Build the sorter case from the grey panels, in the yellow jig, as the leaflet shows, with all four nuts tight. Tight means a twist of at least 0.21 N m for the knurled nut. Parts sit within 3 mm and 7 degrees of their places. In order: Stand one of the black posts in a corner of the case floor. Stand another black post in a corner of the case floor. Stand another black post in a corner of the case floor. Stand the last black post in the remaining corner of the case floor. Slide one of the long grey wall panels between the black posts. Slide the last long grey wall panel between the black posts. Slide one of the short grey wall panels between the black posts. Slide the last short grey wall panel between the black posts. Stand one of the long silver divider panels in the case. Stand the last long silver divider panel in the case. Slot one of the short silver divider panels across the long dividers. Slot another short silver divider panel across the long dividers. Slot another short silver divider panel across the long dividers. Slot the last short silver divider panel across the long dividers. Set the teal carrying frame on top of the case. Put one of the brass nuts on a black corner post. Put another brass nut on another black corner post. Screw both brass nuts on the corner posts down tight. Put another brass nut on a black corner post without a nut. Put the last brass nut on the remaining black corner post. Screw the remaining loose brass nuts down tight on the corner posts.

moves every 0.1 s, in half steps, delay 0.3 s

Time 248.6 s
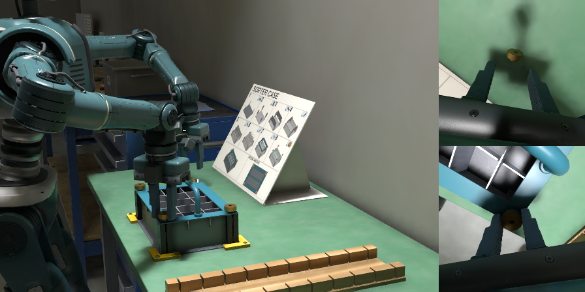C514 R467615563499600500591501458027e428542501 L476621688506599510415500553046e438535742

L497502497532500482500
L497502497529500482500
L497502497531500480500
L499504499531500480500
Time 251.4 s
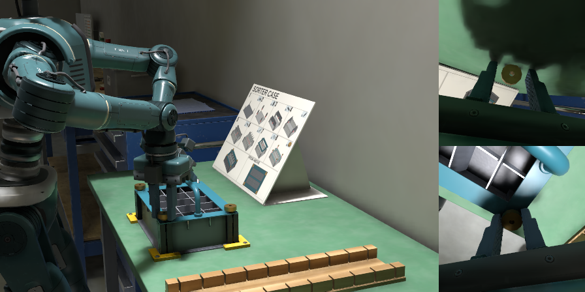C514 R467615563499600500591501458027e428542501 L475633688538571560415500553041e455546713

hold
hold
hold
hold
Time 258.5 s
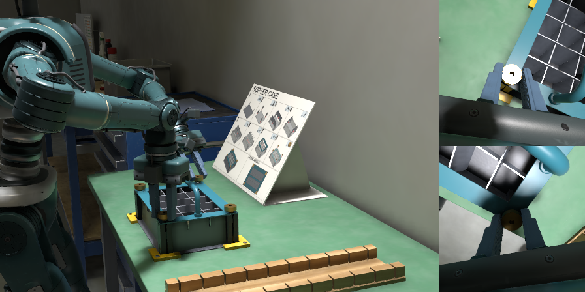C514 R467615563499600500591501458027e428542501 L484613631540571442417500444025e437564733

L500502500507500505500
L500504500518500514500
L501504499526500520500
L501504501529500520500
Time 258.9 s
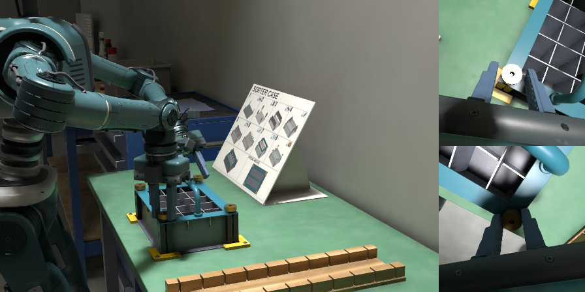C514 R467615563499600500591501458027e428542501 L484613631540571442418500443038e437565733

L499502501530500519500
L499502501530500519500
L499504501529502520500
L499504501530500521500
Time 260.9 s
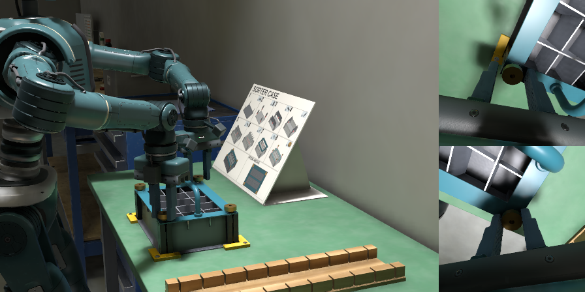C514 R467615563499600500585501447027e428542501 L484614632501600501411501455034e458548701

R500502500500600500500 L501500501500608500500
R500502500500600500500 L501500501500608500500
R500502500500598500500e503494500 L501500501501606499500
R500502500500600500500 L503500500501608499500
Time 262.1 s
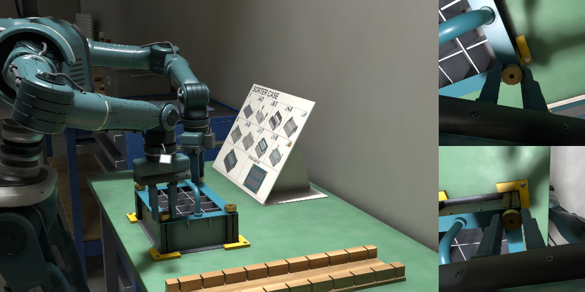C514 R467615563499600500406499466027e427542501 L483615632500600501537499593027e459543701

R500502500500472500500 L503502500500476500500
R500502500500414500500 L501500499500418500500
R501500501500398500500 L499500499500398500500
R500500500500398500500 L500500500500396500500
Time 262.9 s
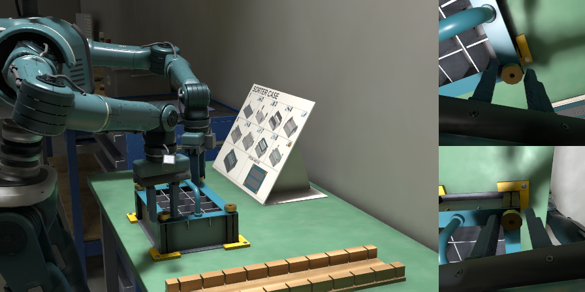C514 R467616563499600500419499442037e427543501 L484615632500600501516499599037e459543700

R500500500500394500500 L500500500500396500500
R500500500500396500500 L500500500500396500500
R500500500500396500500 L500500500500398500500
R500500500500396500500 L500500500500398500500
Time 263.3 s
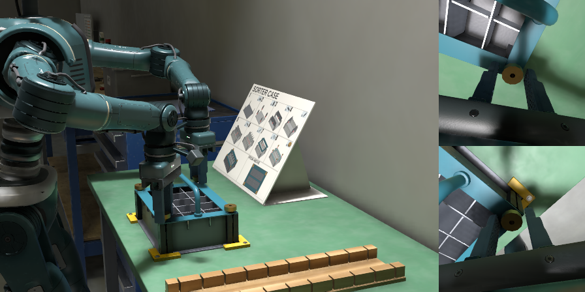C514 R467616563499600500484499401037e428542501 L484615632500600501443500582037e458545701

R500500500500396500500 L500502500500396500500
R500500500500396500500 L500502500500396500500
R500500500500396500500 L500500500501398499500
R500500500500396500500 L500498500501396499500
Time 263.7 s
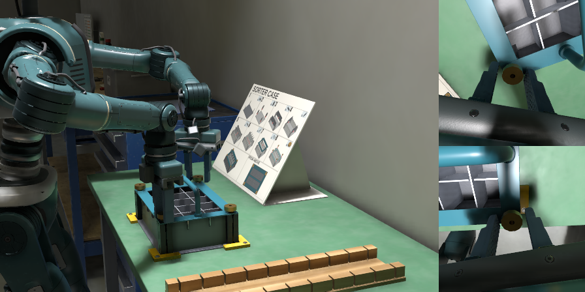C514 R467616563499600499558500419037e428542501 L484615632500600501402500518037e458546701

R500500500500396500500 L500500500500398500500
R500500500500396500500 L500500500500396500500
R500500500500396500500e503492500 L500500500500396500500
R500500500500396500500 L500500500500398500500
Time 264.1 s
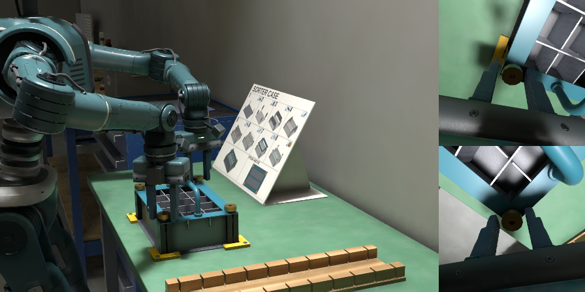C514 R467616563500600500599500483037e428542501 L484615632500600501417501444037e458548701

R500500500500396500500 L500500500500398500500
R500500500499396501500 L500500500500398500500
R500500500499396501500 L500502500500396500500
R500500500500398500500 L500500500500398500500
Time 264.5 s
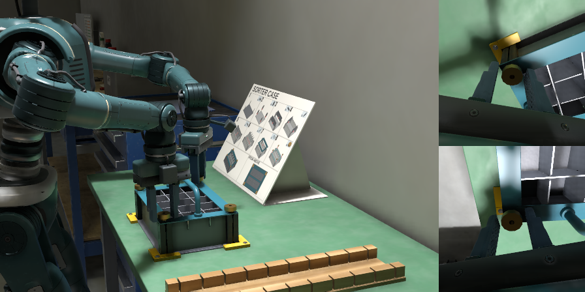C514 R467616563500600500581500558037e428541501 L484615632500600501480501402037e457550701

R500500500500396500500 L500500500500398500500
R500500500500442500463 L499500501500444500463
R500500500500526500500 L500500500500524500500
R500500500500584500500 L500500500501584499500
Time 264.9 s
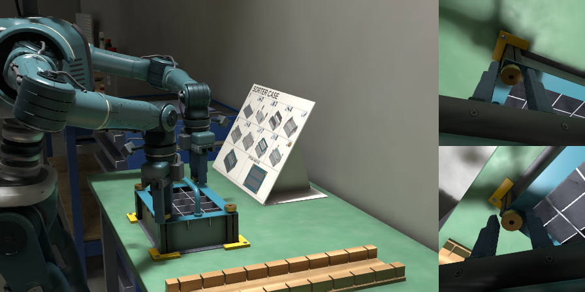C514 R467615563500600500517500599037e428541501 L484615632500600500554500416037e457553701

R500500500500602500500 L500500500501602499500
R500500500500606500500 L500500500500604500500
R500500500500604500500 L500500500500602500500
R500500500500604500500 L500500500500604500500
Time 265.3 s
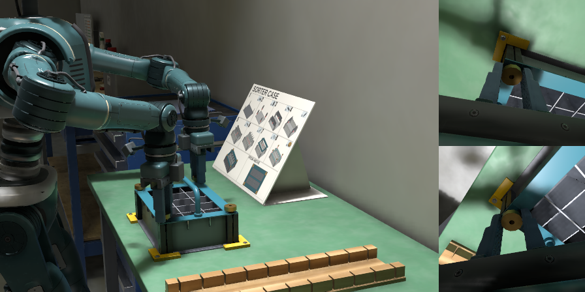C514 R467615563500600500540501592027e428542501 L484615632501600501533500405027e457553702

R500500500500604500500 L500500500500604500500
R500500500500604500500e501494499 L500500500500602500500
R500500500500604500500 L501500501500602500500
R500500500500604500500 L501500501500602500500
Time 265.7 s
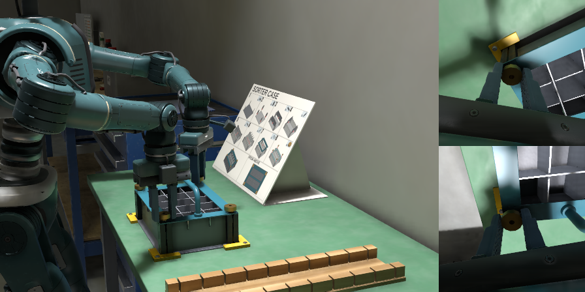C514 R467616563499600499593501537027e428542501 L484615632501600500457501410027e457550701

R500500500500604500500 L501500501500602500500
R500500500500604500500 L501500501500604500500
R500500500501604499500 L501500501501604499500
R500500500500604500500 L501500501501602499500
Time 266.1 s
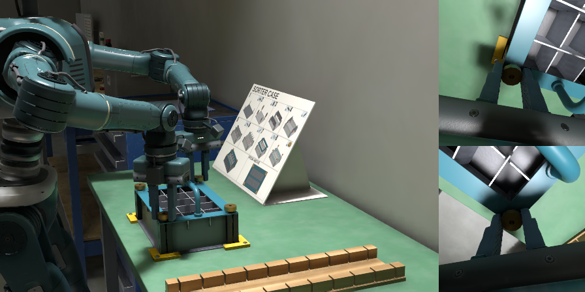C514 R467616563499600499592501460027e428542501 L483615632500600500406500465027e458548701

R500500500500604500500 L503500503500604500500
R500500500500604500500 L503500503500602500500
R500500500500606500500 L503500503500604500500
R500500500500604500500 L501500499500604500500
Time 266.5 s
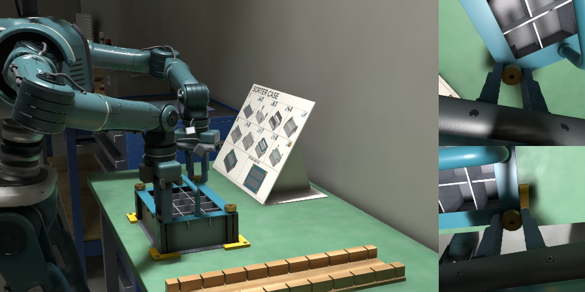C514 R467616563499600500537500407027e428542501 L483615632500600501409500541027e458546701

R500500500500604500500 L501500499500602500500
R500502500500604500500e503496500 L500500500500602500500
R500502500500604500500 L500500500500604500500
R500502500500604500500 L500500500500604500500
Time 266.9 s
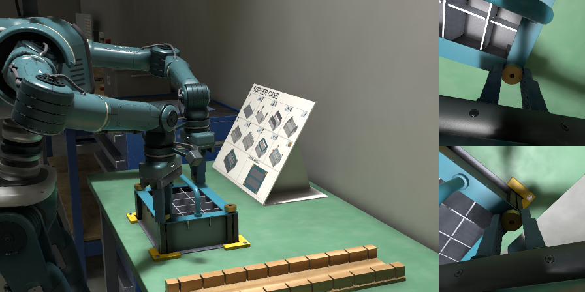C514 R467616563499600500469500405027e427543501 L483615632500600501455500589025e458545701

R500502500500604500500 L500502500500604500500
R500502500500604500500 L500502500500604500500
R500502500500604500500 L500502500500604500500
R500502500500580500500 L501502501500578500500
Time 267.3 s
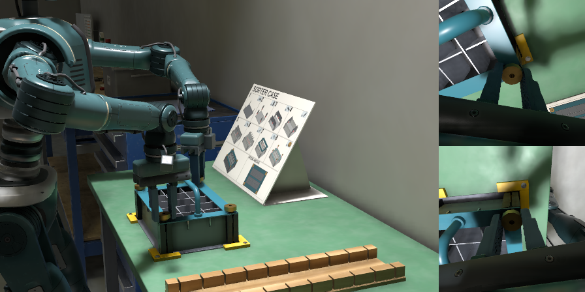C514 R467616563499600500407499463027e428542501 L483615632501600500539499592025e459543701

R500502500500540500500 L501502501500538500500
hold
hold
R500502500500456500510 L501500501500458500512
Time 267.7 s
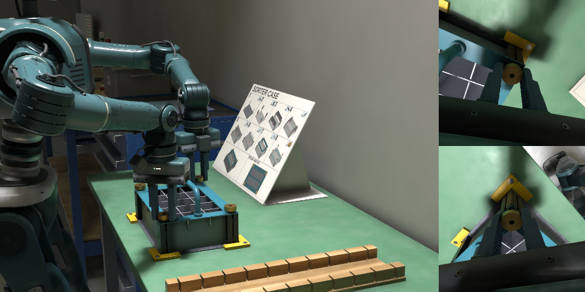C514 R467616563499600500404499526027e427543501 L483615632500600500587499550025e459543700

R500502500500414500500 L501500501500414500500
R500502500500396500500 L500500500500396500500
R500498500500394500500 L499500499500396500500
R500498500500396500500 L499500499500398500500
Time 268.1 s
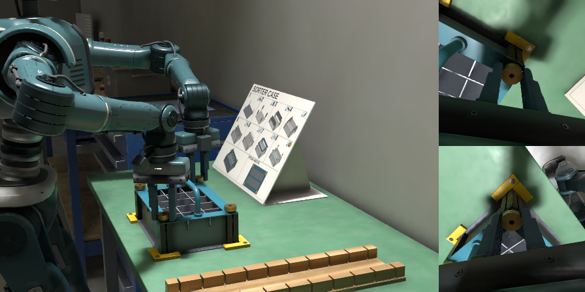C514 R467616563499600500400499507032e427543501 L484615632501600501575499566031e459543700

R500500500500396500500e504494502 L500500500500398500500
R500500500500396500500 L500500500500398500500
R501500499500396500500 L500500500500396500500
R500500500500396500500 L500500500500396500500
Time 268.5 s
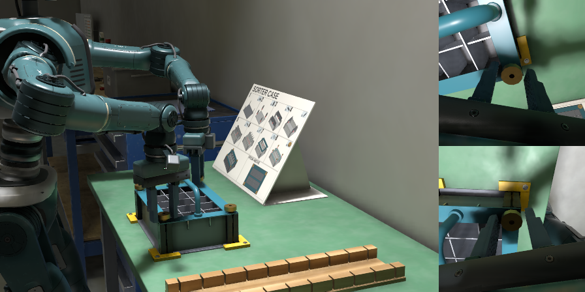C514 R467616563499600500419499442037e427543501 L483615632501600501517499599037e459544701

R500500500500396500500 L500500500500396500500
R500500500500396500500 L500500500500398500500
R500500500500396500500 L500500500500398500500
R500500500500396500500 L500500500500398500500
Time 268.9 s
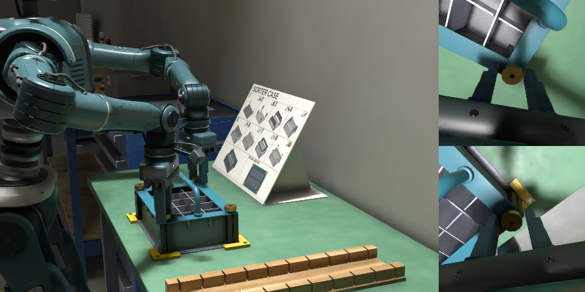C514 R467616563499600500493500400037e428542501 L483615632500600501435500576037e458545701

R500500500500396500500 L500500500500398500500
R500500500500396500500 L500500500500396500500
R500500500500398500500 L500500500500398500500
R500500500500396500500 L500502500501398499500
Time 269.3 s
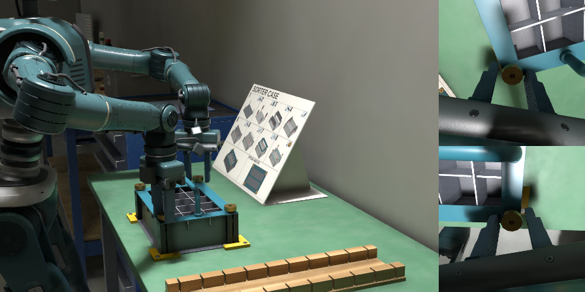C514 R467616563499600499566500425037e428542501 L483615632500600501400500509037e458547701

R500500500500396500500e503492500 L500502500501398499500
R500500500500396500500 L500500500500398500500
R500500500500396500500 L500500500500396500500
R500500500500398500500 L500500500500398500500e499504501
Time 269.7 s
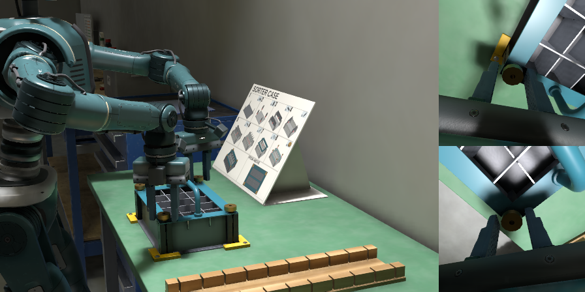C514 R467616563500600499600500493037e428542501 L484615632500600501423501437037e458549701

R500500500500396500500 L501500499499398499500
R500500500499396501500 L500500500500398500500
R500500500499396501500 L499500499500396500500
R500500500500396500500 L500500500500396500500
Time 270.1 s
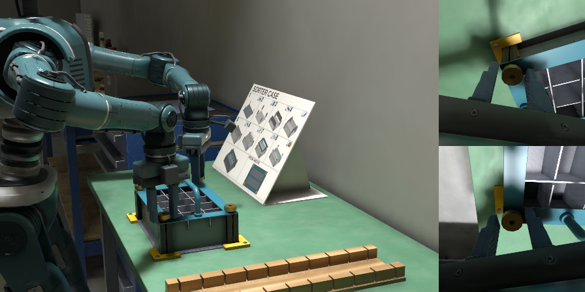C514 R467616563500600500582500558037e428541501 L484615632500600501480501402037e457551701

R500500500500410500463 L500500500500412500463
R500500500500482500500 L500500500500482500500
R500500500500562500500 L500500500500560500500
R500502500500598500500 L500500500500598500500
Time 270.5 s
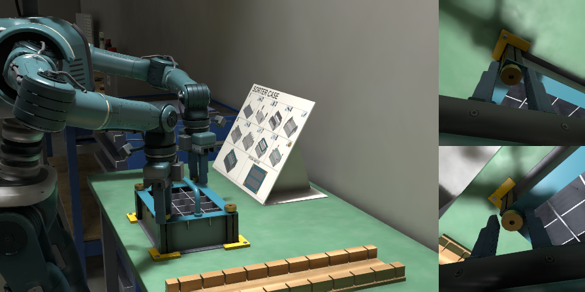C514 R467616562500600500508500600037e428541501 L484615632501600500561500421037e457553702

R500502500500602500500 L500500500500602500500
R500502500500604500500 L500500500500602500500
R500502500500604500500 L500500500500604500500
R500502500500604500500 L500500500500604500500
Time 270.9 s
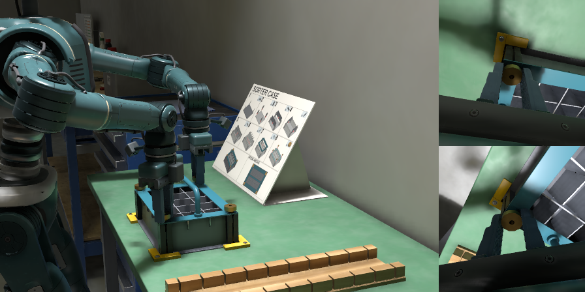C514 R467616563500600499549501587026e428542501 L483615632500600500523500403026e457553702

R500502500500604500500e501496499 L500500500500604500500
R500502500501606499500 L501500501500604500500
R500502500501606499500 L501500501500602500500
R500502500500604500500 L501500501500602500500
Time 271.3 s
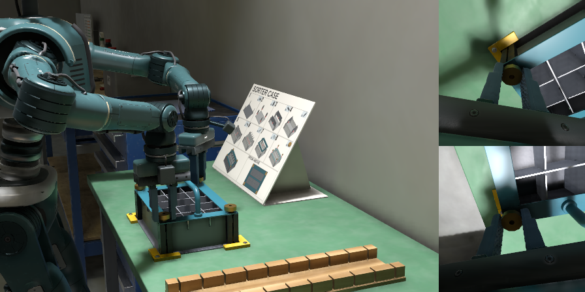C514 R467616563499600499596501528026e428542501 L483615632500600500449500414025e457550701

R500502500500604500500 L501500501500604500500
R500502500500604500500 L501500501500604500500
R500502500500604500500 L501500501500604500500
R500502500500604500500 L501500501500602500500
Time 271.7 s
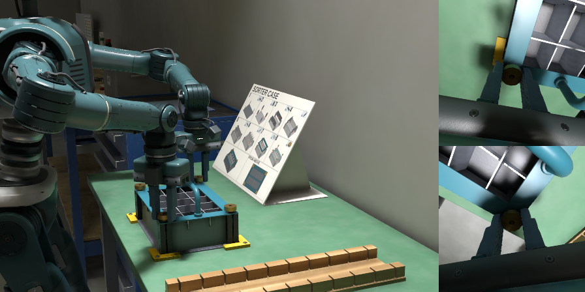C514 R467616563499600500587500451026e428542501 L483615632500600501403500475025e458548701

R500502500500604500500 L501500501500602500500
R500502500500604500500 L501500501500602500500
R500502500500604500500 L503500500500602500500
R500502500500604500500e503494500 L503500500500602500500
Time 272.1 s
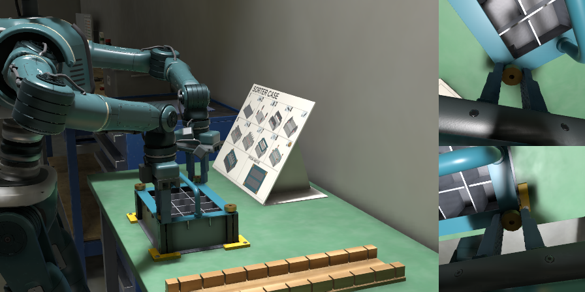C514 R467616563499600500528500404025e428542501 L483615632500600501413500550025e458546701

R500502500500604500500 L503500500500602500500
R500502500500604500500 L503500500500604500500
R500502500500602500500 L503500500500604500500
R500502500500604500500 L503500500500602500500
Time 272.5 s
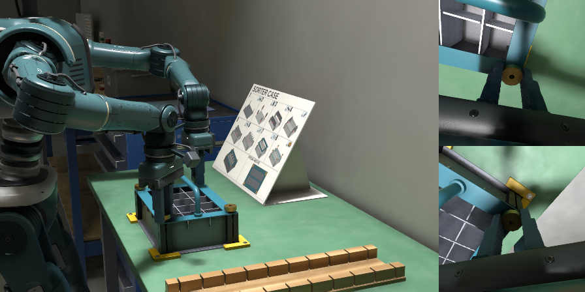C514 R467616563499600500451499413025e428542501 L483615632500600501473499596025e459545700

R500502500500604500500 L503500500500602500500
R500502500500604500500 L503500500500604500500
R500502500500590500512 L503500500500588500512
R500502500500518500500 L503500500500516500500
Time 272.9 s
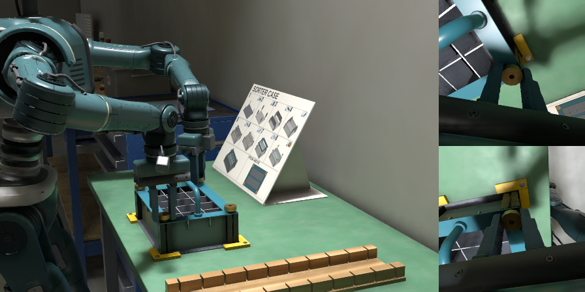C514 R467616563499600500404499473025e428542501 L483615632501600501548499588025e459543700

R501500499500438500500 L501502499500440500500
R500500500500402500500 L499500499500404500500
R500500500500396500500 L499500499500396500500
R500500500501396499500 L500500500500398500500
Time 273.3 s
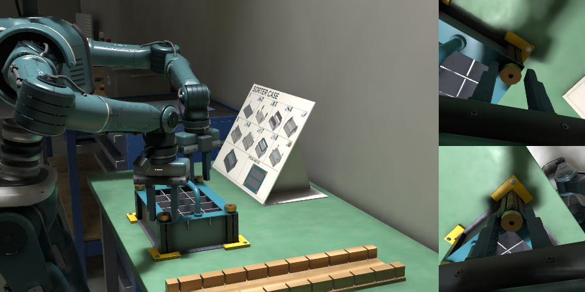C514 R467616563499600500400499506037e428543501 L484615632501600501575499567037e459542700

R500500500501396499500 L500500500500398500500
R500500500500396500500 L500500500500396500500
R500498500500396500500e503494500 L500500500499398499500
R500500500500398500500 L501500501499398499500
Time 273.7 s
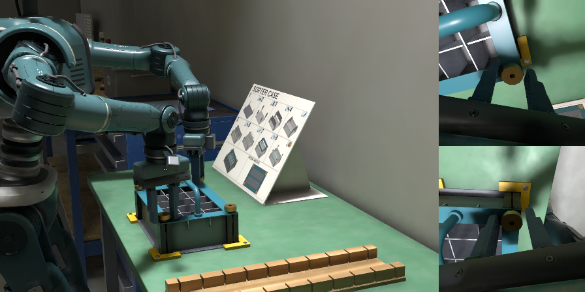C514 R467616563499600500425500434037e427543501 L484615632501600501507499600037e459544700

R500500500499398499500 L499500501500398500500
R500500500500396500500 L500500500500398500500
R500500500500396500500 L500500500500398500500
R500500500500398500500 L500500500500398500500
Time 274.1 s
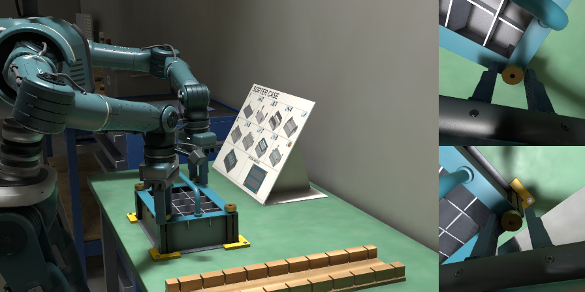C514 R467616563499600500484500401037e428542501 L484615632501600501443500582037e458545701

R500500500500398500500 L500502500500398500500
R500500500500396500500 L500500500500396500500
R500500500500396500500 L500500500500396500500e498502504
R500500500500396500500 L500500500499398499500
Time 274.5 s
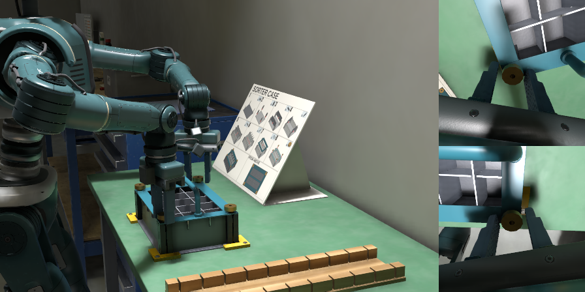C514 R467616563499600500565500424037e428542501 L484615632501600501400500509037e458547701

R500500500500396500500e503494500 L500500500500398500500
R500500500500396500500 L500500500500396500500
R501500499500396500500 L500500500500398500500
R500500500500396500500 L500500500500398500500
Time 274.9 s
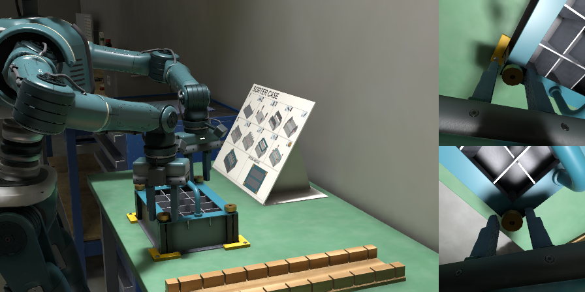C514 R467616563499600500599501483037e428542501 L484615632501600501417501444037e458548701

R500500500500396500500 L500500500500396500500
R500500500500394500500 L500500500500396500500
R500500500500396500500 L499500499500398500500
R500500500500396500500 L500500500500396500500
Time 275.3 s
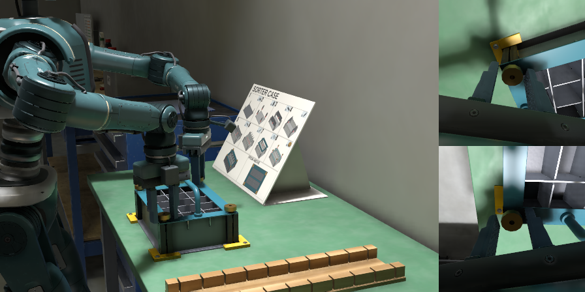C514 R467616563499600500576500566037e428542501 L484615632500600501490501401037e457551701

R500500500500404500500 L500500500500406500500
R500500500500440500500 L500502500500440500500
R500500500500478500500 L500500500500478500500
hold
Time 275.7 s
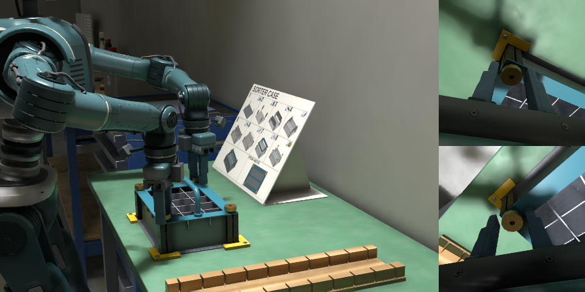C514 R467616563499600500517500599037e428542501 L484615632501600500554500416037e457553702

L500500500
R500500500500508500463 L500500500500508500463
R500500500500544500500 L500500500500544500500
R500500500500584500500 L500500500500582500500
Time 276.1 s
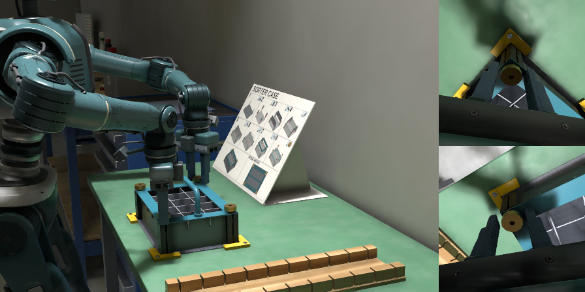C514 R467616563499600500490500599037e428542501 L484615632501600500575500434037e456554702

R500500500500602500500e504496502 L500500500500600500500
R500500500500602500500 L500500500500602500500
R500500500500604500500 L500500500500602500500
R500500500500604500500 L500500500500602500500
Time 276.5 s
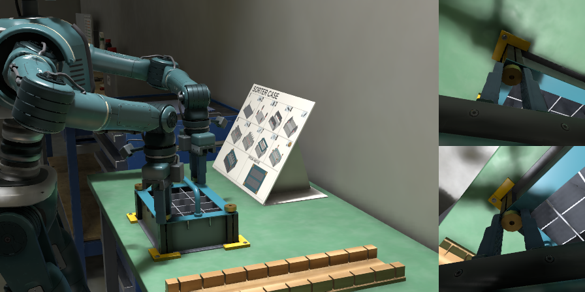C514 R467616563500600500531500595025e428542501 L484615632500600500542500409026e457553702

R500500500500606500500 L500500500500604500500
R500500500500604500500 L500500500500602500500
R500502500500602500500 L500500500500602500500
R500502500500604500500 L501500501500602500500
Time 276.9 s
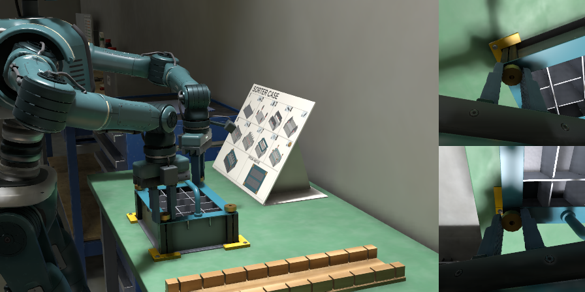C514 R467616563500600500589500545025e428542501 L484615632500600500466500406025e457551701

R500502500500606500500 L501500501500602500500
R500502500500604500500 L501500501500604500500
R500502500500602500500 L501500501500602500500
R500502500500604500500 L501500501500602500500
